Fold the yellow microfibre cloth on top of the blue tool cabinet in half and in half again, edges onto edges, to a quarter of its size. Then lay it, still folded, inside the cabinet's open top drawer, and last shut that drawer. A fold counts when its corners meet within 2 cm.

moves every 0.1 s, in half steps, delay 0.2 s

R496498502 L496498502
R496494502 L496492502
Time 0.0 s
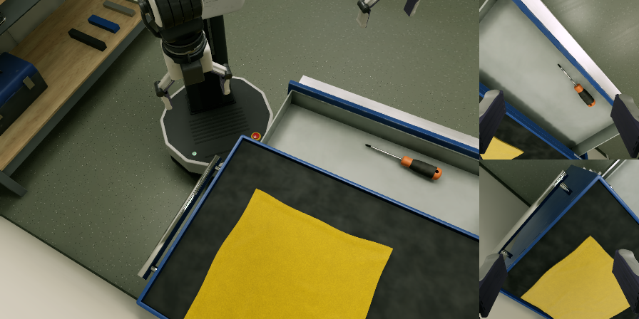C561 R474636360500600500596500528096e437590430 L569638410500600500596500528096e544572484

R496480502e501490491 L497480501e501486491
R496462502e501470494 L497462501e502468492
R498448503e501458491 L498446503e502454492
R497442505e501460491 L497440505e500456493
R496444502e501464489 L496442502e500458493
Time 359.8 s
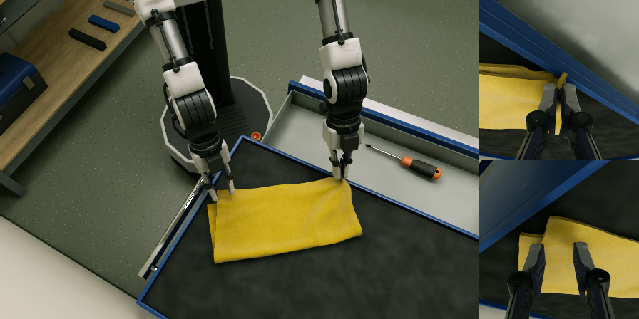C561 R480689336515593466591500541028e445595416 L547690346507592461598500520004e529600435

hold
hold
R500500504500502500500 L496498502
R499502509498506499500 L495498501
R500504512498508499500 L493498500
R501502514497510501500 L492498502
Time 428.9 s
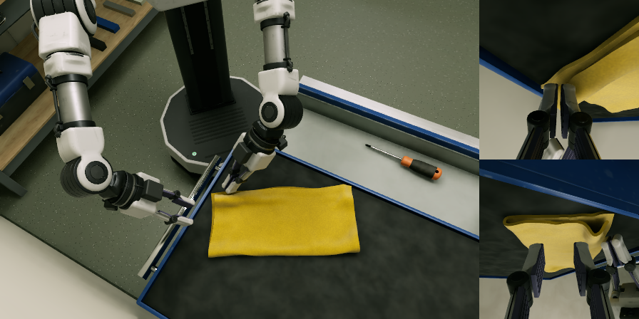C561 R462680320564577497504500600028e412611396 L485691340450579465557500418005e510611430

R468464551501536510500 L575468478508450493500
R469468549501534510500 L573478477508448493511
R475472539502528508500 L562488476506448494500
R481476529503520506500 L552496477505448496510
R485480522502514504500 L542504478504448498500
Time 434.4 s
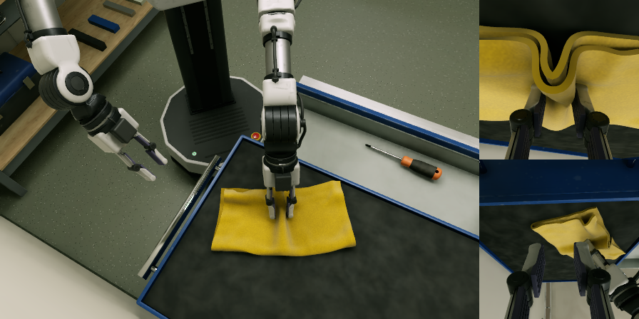C561 R448663338549583473548500588028e404574417 L513695325502589454600500505025e513626427

L500506507502500501490
L501506505502500501490
L501506505502500501493
L501506505500500500493
L500506507500500500495
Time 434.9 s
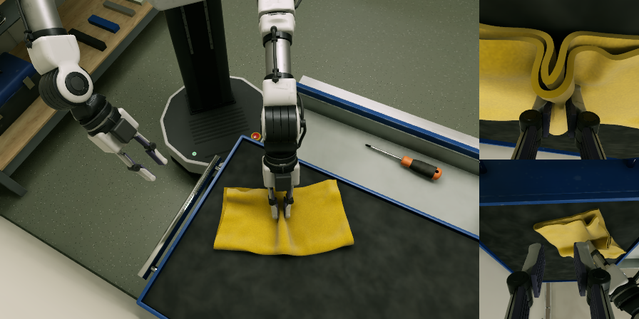C561 R448663338549583473548500588028e404574417 L513695325502589455600500505011e513626427

L500506507500502500495
L501506505500502500495
hold
hold
L500490507
L500470507
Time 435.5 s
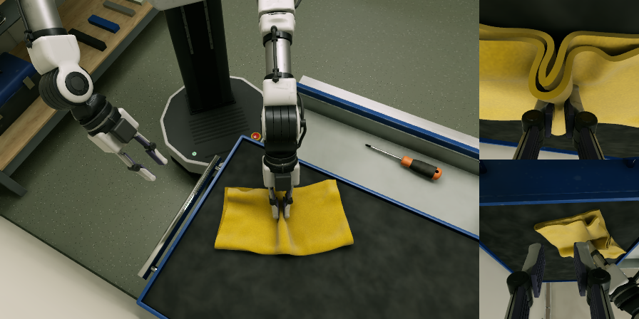C561 R448663338549583473548500588028e404574416 L513695325502589454600500504010e513626427

L501446505
L501430505
L499422506
L496422507
L492426502500498504500
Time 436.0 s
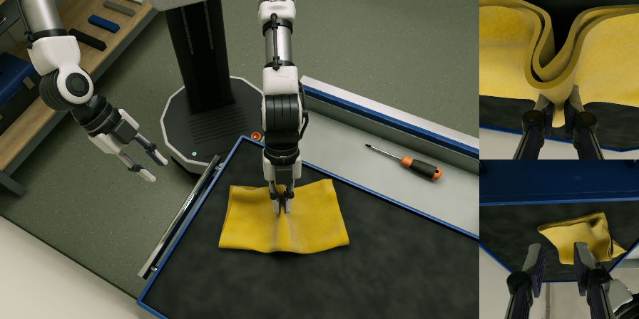C561 R448663337549583473548500588028e404574417 L513685325502589454600500504009e512620428

L488432500498498508500
L483440497493496512500
L480444495491494516500
L475448495489494519500
L473450494488494521500
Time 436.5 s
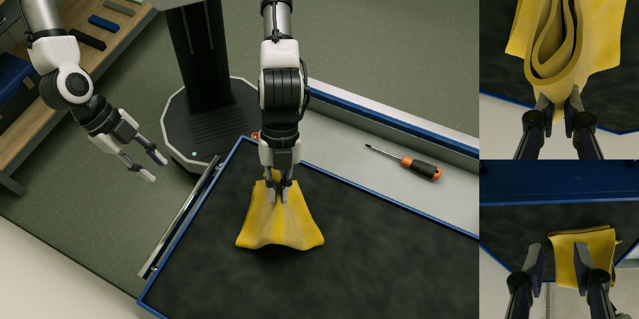C561 R448663337549583473548500588028e404574417 L509668324498588452600506506009e512614429

L472452493488494521500
L472456493491494520500
L477462496491496516500
L485474498494496510500
L492486502496498507500
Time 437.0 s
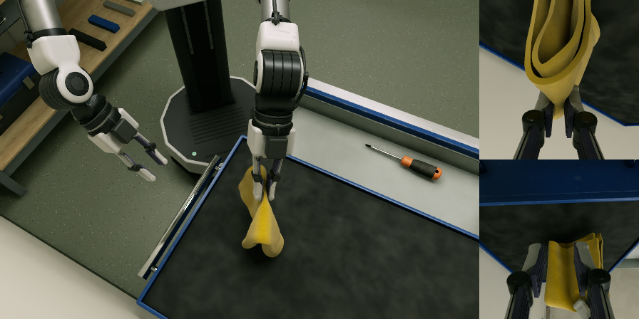C561 R448663338549583473548500588028e404574417 L502656320487582445597522511009e511611430

hold
L502498508
hold
hold
hold
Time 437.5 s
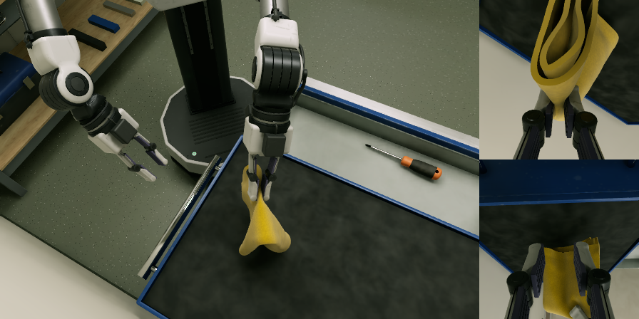C561 R448663338549583473548500588028e404574417 L501654319485581443596526511009e511610430

hold
hold
L501500510
hold
hold
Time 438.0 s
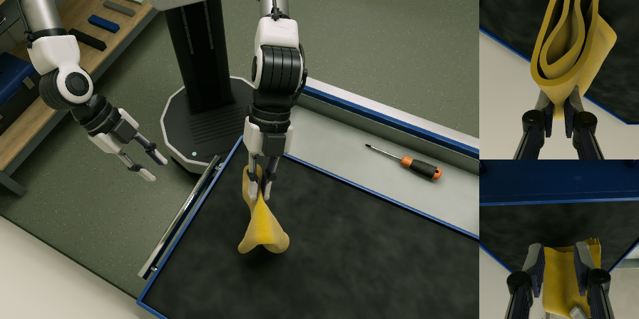C561 R448663338549583473548500588028e404574417 L501654320485581443596526511009e511610430

L502498508
hold
hold
hold
hold
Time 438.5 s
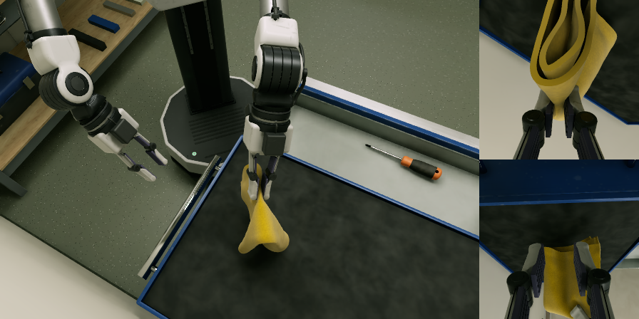C561 R448663338549583473548500588028e404574417 L501654320485581443596526511009e511609431

hold
hold
hold
hold
hold
hold
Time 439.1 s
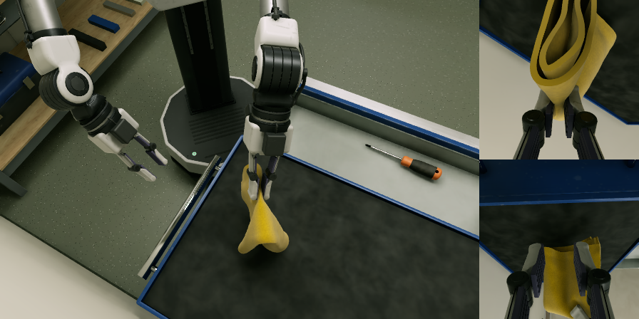C561 R448663338549583473548500588028e404574417 L501654320485581443596526511009e511609431

L507516508497500501500
L517534507496500502500
L536548509498500508500
L553548512498500512500
L564550513498500515500
L566548513499500513500
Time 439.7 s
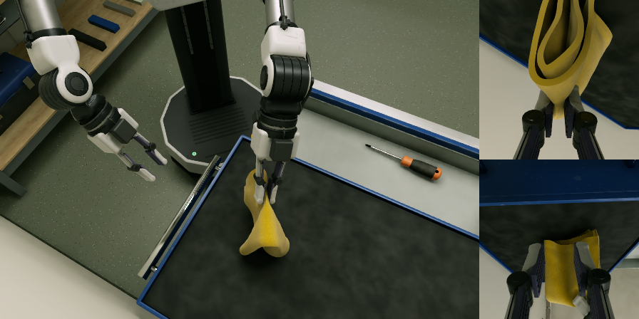C561 R448663338549583473548500588028e404574417 L505661320483579442595529511009e512608431

L565548512498500512500
L564550513498500512500
L564548513498500512500
L566546513499500513500
L568546514499500513500
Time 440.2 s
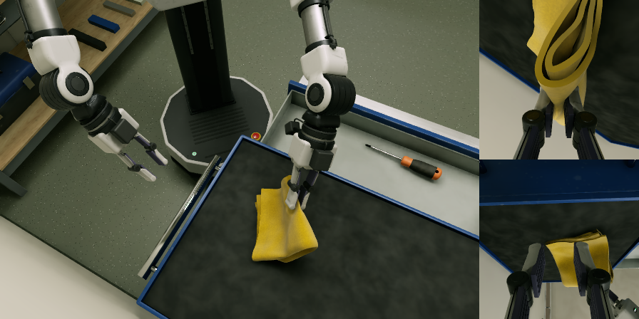C561 R448663338549583473548500588028e404574417 L521674322474576440591539510009e524610431

L566544513499498511500
L566544513498498508500
L566542513498500508500
L571538513499500506500
L571532513
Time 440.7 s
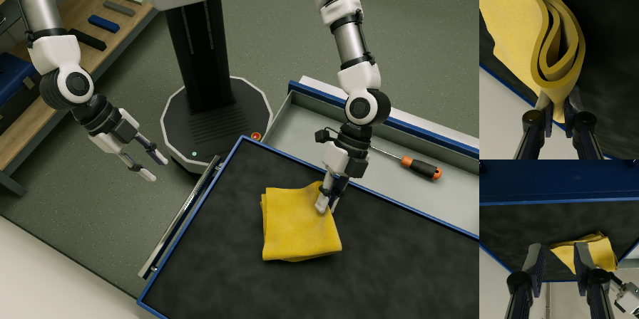C561 R448663338549583473548500588028e404574417 L537686324467573440587547510009e536619430

L560520511499500502500
L541508509499500502500
L520500509
hold
hold
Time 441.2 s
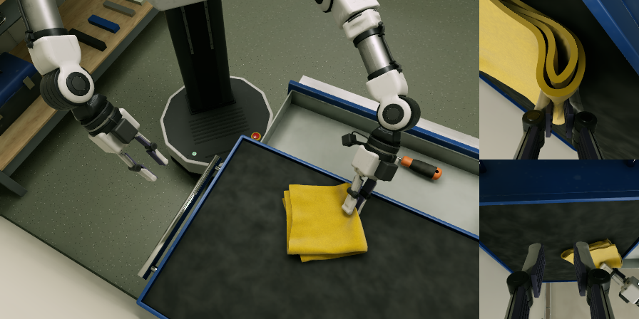C561 R449663338549583473548500588028e404574417 L552692325465572440586550510009e546632431

hold
hold
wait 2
L494496506
hold
hold
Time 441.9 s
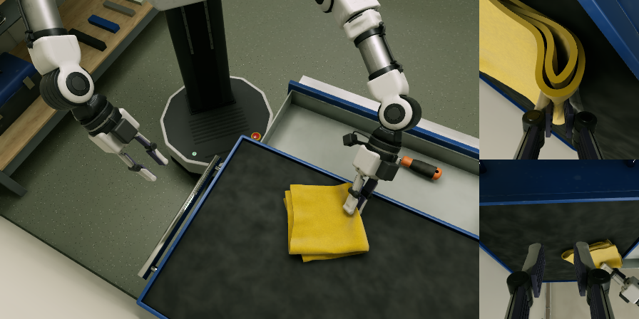C561 R448663338549583473548500588028e404574417 L552692325465572440586550510009e547632432

hold
hold
R499498509500500500503 L487482506499500497500
R499496518500498500506 L476466505501500491500
R498494524500496500500 L461446503501500487500
R497494530500496500504 L454438504503500483500
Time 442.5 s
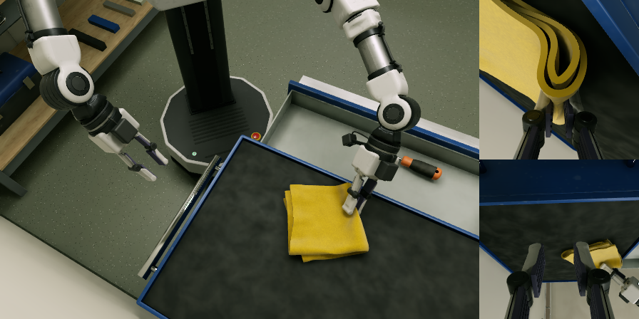C561 R448663338549583473548500588030e404573417 L551691325466572440586550510009e546631431

R498494531500496500500 L451430504504500481500
R499494534500496500506 L457432507502500480500
R501496542500492500500 L462430515502502480500
R503496550501490498509 L467428525501506478500
R506498561501488498500 L472426537502510473500
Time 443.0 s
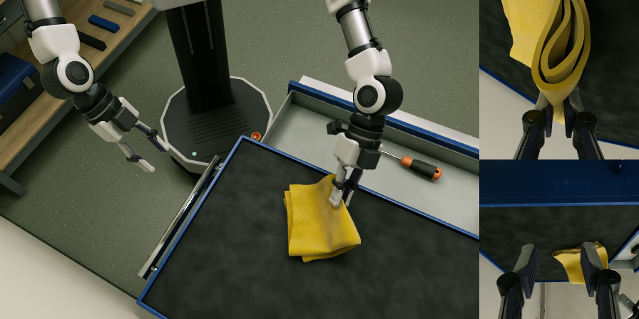C561 R448662344550583475545500589044e403570420 L541676325476577441592537511009e536613432

R509500569501486498510 L478428547503512471500
R509502572500484500500 L483432555503512471500
R511502573500484500509 L487436559502512473500
R512504571501486498500 L488444565503512474500
R512506571501486498507 L488454574504514477500
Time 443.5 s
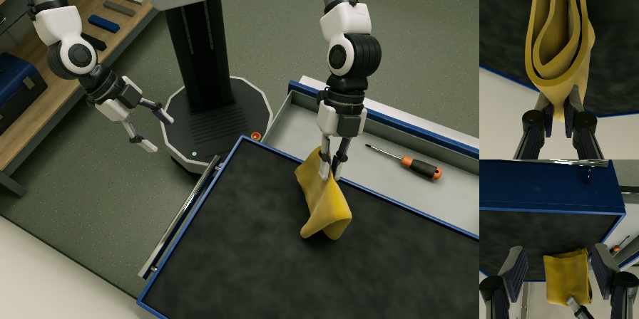C561 R449662359553582480535500594062e402564427 L535659333489581442599516504009e526591439

R513506570499486497500 L487468580505518482500
R512506567499488497505 L486480584508524491500
R513508563501490498500 L485490586512526495500
R512508560502490501505 L487496587513526498500
R514508556500490500500 L487500587512526500500
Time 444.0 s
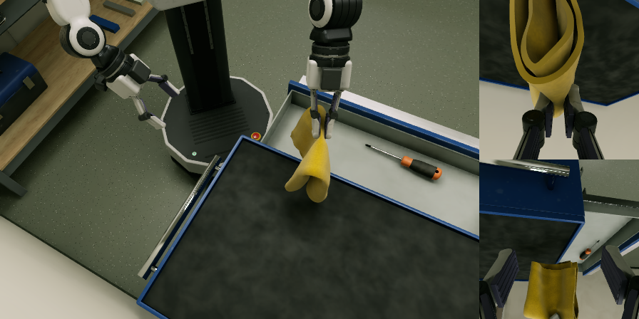C561 R452663376556581485525501597080e405559433 L531649351496583445600499491009e518573452

R514508556501490498505 L486504589510526499500
R512510555501490498500 L486506589510526499500
R509510556501490498506 L486508589512526500500
R510508554501490498500 L485514586513528498500
R511508553501490498500 L487524583513528498500
